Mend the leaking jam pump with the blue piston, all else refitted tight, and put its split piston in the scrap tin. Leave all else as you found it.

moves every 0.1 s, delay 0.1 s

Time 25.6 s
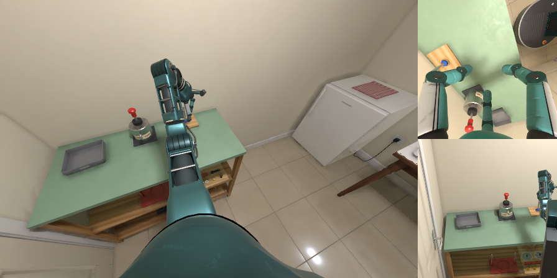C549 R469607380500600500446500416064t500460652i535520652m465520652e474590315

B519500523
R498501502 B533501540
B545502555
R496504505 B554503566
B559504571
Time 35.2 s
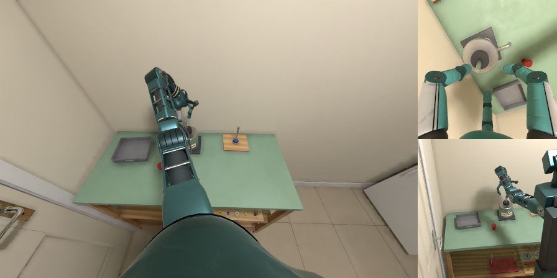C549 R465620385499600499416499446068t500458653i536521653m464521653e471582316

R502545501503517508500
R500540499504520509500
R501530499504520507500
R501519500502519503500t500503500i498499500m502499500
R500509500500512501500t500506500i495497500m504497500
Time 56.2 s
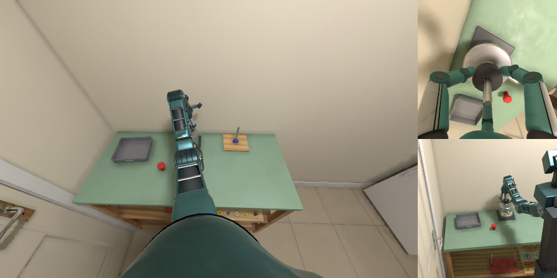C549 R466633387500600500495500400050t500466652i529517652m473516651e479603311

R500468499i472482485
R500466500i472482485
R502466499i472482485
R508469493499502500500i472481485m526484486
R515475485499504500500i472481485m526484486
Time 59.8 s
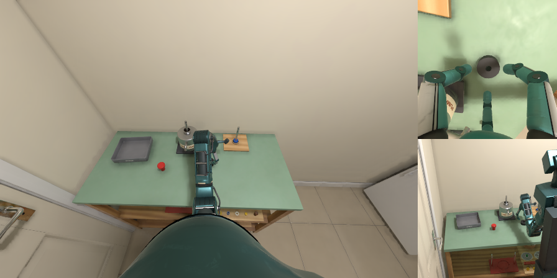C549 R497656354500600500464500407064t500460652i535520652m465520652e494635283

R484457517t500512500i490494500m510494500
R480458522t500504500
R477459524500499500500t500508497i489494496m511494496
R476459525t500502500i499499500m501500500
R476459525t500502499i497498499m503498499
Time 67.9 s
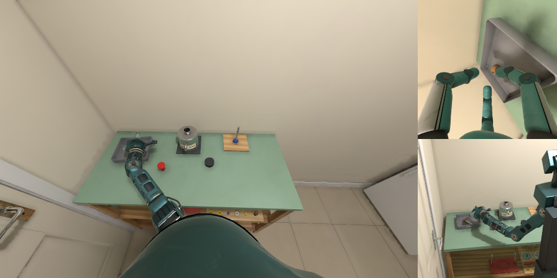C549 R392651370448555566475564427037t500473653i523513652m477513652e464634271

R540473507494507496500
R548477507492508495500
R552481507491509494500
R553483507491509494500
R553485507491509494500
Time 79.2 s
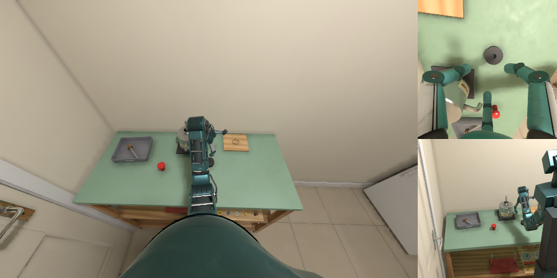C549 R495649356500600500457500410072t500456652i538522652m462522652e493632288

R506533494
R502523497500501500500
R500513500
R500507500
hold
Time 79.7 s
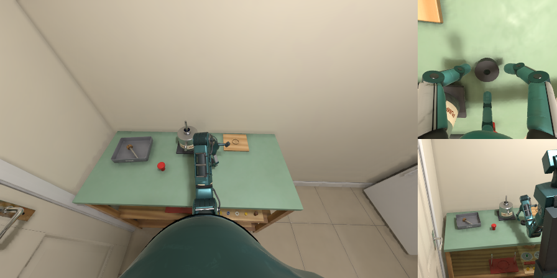C549 R499664353500600500456500410072t500456652i538522652m462522652e495638278

hold
hold
R500507500
R501514501
R501518501
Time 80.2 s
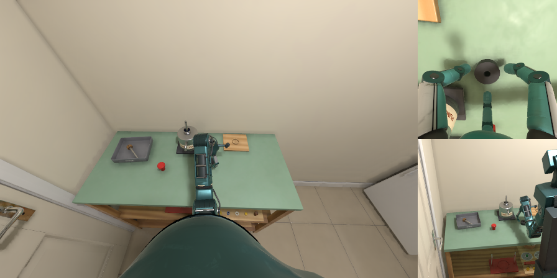C549 R499667352500600500456500410072t500456652i538522652m462522652e495638278

R501515500t500502500i498499500m502499500
R500509499t500508500i493496500m507496500
Rt500505500i496498500m504498500
Rt500509498i488493497m512493497
R500500500t500501500i499499500m502499500
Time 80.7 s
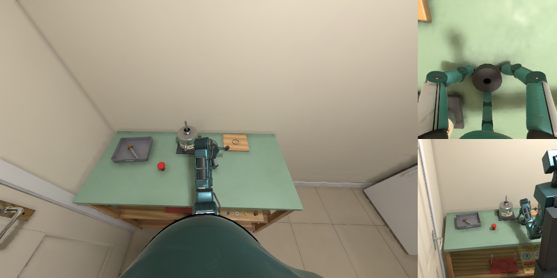C549 R499672352500600500456500410058t500463652i532519652m468519652e495639276

Rt500503501i497498501m503498501
Rt500507499i490494498m510494498
Rt500522492i472484487m528484487
Rt500533484i461477475m540477474
R500498500t500528488i466481481m535480480
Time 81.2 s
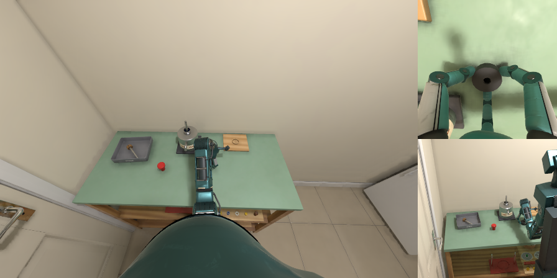C549 R499672352500600500456500410050t500466652i528516651m471517652e495639276

R499490500t500526489i469482483m532481482
R499480501t500524490i471483484m531482483
R497468503t500523491i472484485m530483484
R494460506500499500500i472484486m529483485
R490454511500497500500i473484486
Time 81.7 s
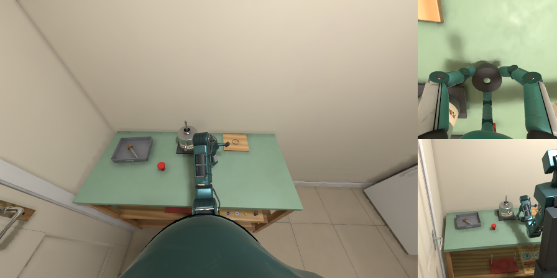C549 R498660354500600500457500410050t500466651i528516651m471517652e494636281

R486452515499495500500
R482452519499494500500
R479453522500494500500t500522492i473485487m528483486
R478453523500494500500
R478453523500494500500
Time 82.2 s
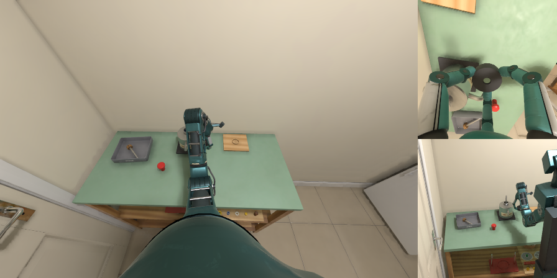C549 R488635363500600500466500406050t500466651i528516651m471517652e489622298

R476456524500493500500i474485487m528483486
R473461527500493500500m528483486
R470469532500491500500m527483486
R467478535501490501500
R468489534501491501500
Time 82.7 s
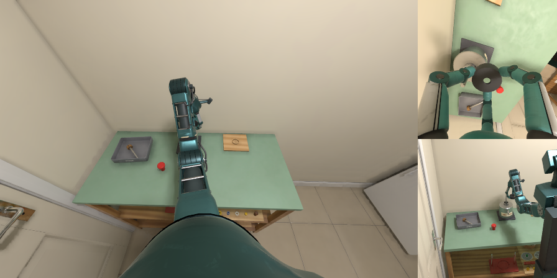C549 R474617379500600499480499402050t500466651i528516651m471517652e481601312

R472499529501492500500
R483508518501495500500
R493514508
R500513501
R501507500
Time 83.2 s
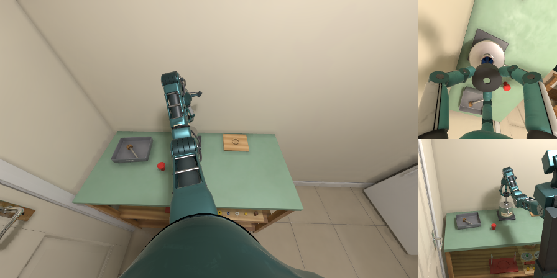C549 R466620387500600499487499401050t500466651i528516651m471517652e478595314

hold
R500501500m527483486
Rm527483486
Rm527483486
R500501500m527483486
R501505499m527483486
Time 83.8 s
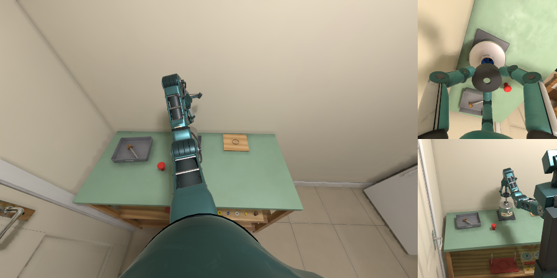C549 R466621387500600500487500401050t500466651i528516651m471517652e478596314

R501509499m527483486
R501511499m527482486
R500510500m527482486
Rm527482486
R500502500m527482486
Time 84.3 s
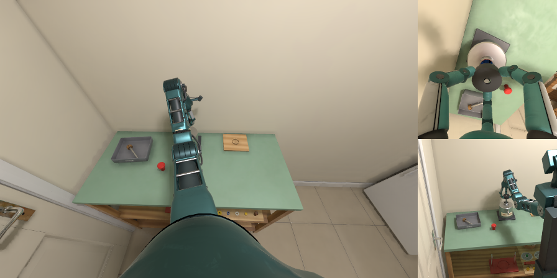C549 R466625387500600500487500401050t500466651i528516651m471517652e478599313

Rm527482486
Rm527482486
R500501500m527482486
R500509500m527482486
R500519500m527482486
R500527500m527482486
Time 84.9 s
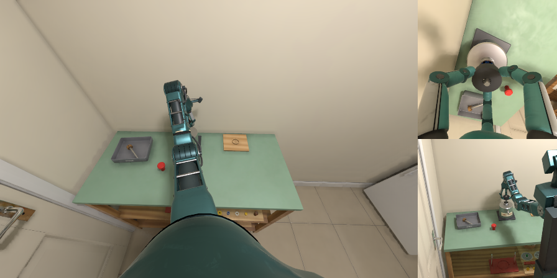C549 R466628387500600500487500401050t500466651i528516651m471517652e478599312

R500529500m527482486
R500524500m527482486
R500515500500503500500i475485488m526482486
R500507499500522500500m526482486
R499502500500543500500m527482486
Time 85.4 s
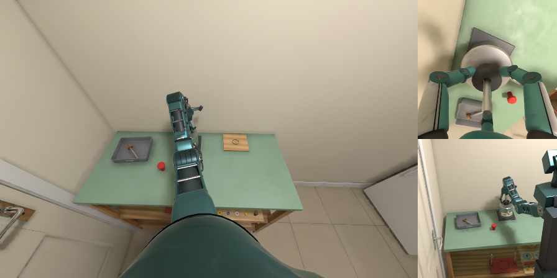C549 R466639387500600500476500403050t500466651i528516651m471517652e478604310

R499502500500554500500m527482486
R499501500500552499500i474485488m527482486
R500501500500534499500m526482486
R500501500500514499500m526482486
Rm526481486
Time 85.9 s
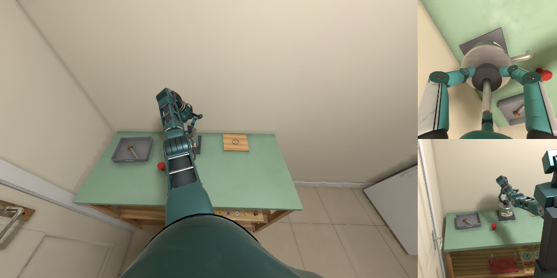C549 R466639387500600501420501440050t500466651i528516651m471517652e472592314

Rm526481486
Rt500517495i480488492m520486491
Rt500506499i493496498m507495498
R500502500499499501500t500499500i501500500m499500500
Rt500499500
R500502500499496501500t500499500i501501500m499501500
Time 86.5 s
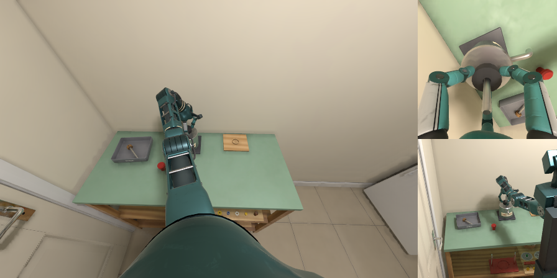C549 R466639387500600500420500440054t500464652i530517652m470518652e472591314

R500501501500480503500t500498500i502501500m499501500
R501501501500464506500t500497500i503502500m497502500
R502500501498452508500t500512497i485491495m515491495
R503499501496445509500t500527491i468482485m532482485
R502499502497454508500t500536484i459476474m541477474
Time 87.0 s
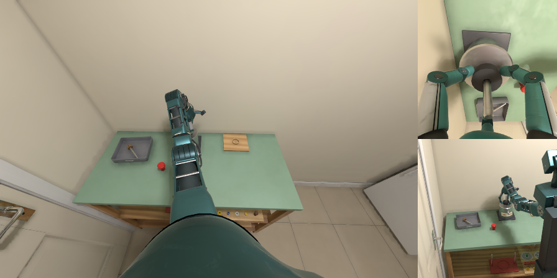C549 R466640387491599493473491404051t500465652i529516651m472516651e480600312

R501499502499476505500
Rt500533485i461478475m538478475
R501499501500501501500t500531486i462478477m537479476
R501499501500515501500i463478477m536479477
R501499500499537501500
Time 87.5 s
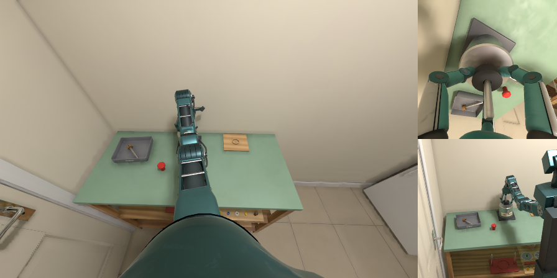C549 R466640387489599491488490401050t500466651i528516651m472516651e483601313

R501499500499554501500t500530487i463479478m536479478
R501499499500560501500
R501499499500561501500t500516495i480488492m520489492
R500499499499561501500t500501500i499500500m501500500
R501499499500548500500t500499500i501500500m499500500
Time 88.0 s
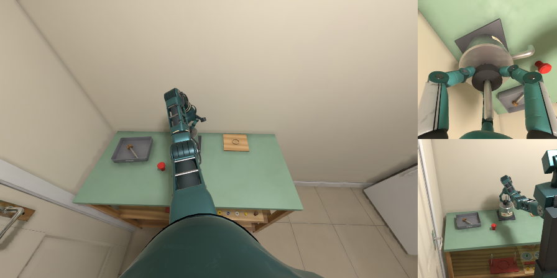C549 R466640387486599505409489459051t500465651i529517651m471517652e476593314

R501499500500524500500t500499500i501501500m499500499
R500500500500494500500t500498500i501501500m499500499
R500500501500465500500t500498500i501501500m499501499
R500500501500446500500t500497500i502501500
R501499501500439500500t500498500
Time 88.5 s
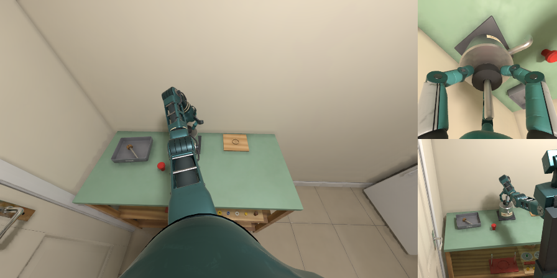C549 R466640387486599502420489441058t500462652i532518652m469518652e477596313

R501500501500439501500t500503501i497498501m503498501
R500500501500439501500i497498501
R501500501501452500500
R500500501501476500500t500501500i499500500m501499500
Rt500513496i483490494m517490493
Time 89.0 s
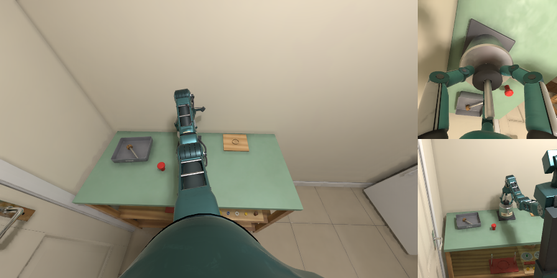C549 R466640387490599490494489401055t500464653i531518653m470518653e483600313

R500500500t500525490i469482484m531482483
R500500500500514501500t500529487i464479478m536479478
R501499500500536501500t500526489i467481481m533481481
R501499499500553500500t500525490i468482483m531482483
R500499499500559500500t500524491i469482484
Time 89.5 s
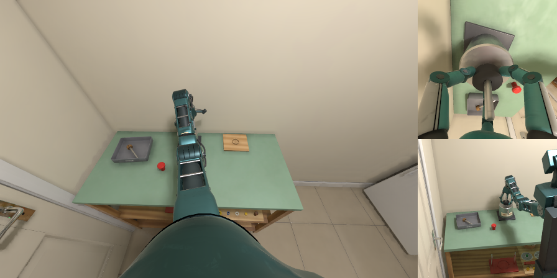C549 R466640387485599496453489413050t500466651i529517652m472516652e480600312

R500499499500561500500t500512496i483490494m517490494
R499499499500561500500t500501500i499500500m501500500
R500499499500548499500t500499500i501500500m499500500
R500500499500524499500t500499500i501501500m499501500
R500500500499494500500t500498500i501500500m499501500
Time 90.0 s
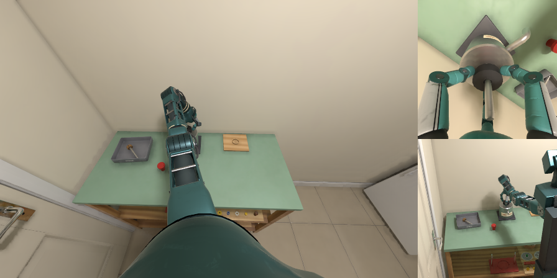C549 R466640387488599508403490478054t500464652i531518652m470517653e475590315

R500500500499464501500t500498500i501501500m499501500
R501500501500446501500t500496500i503502500m497502500
R501500501500440500500
R500500501500439500500t500504500i496498500m504498500
R500500501501439500500t500504500i496498500
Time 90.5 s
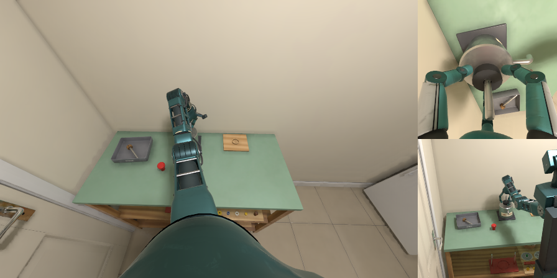C549 R466640387486599495453489412060t500461652i533519652m468519653e480599313

R501500501501452501500t500504500i496498500
R500500501501476501500t500505499i493496498m507496498
Rt500518494i476486490m524486489
Rt500529487i463479478m537478477
R501500500500514500500t500530486i462478476m538478475
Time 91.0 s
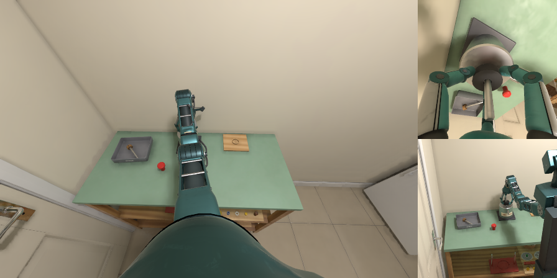C549 R466640387489599490494490401050t500466651i529517652m472516652e483600313

R501499499500536500500t500527488i464479479m535480478
R501499499500553500500t500526489i466481481m533481480
R501499498499559500500t500525490i467481482m533481481
R500499498499561500500t500513496i482490493m518490493
R500500498500561500500t500501500i499500500m501500500
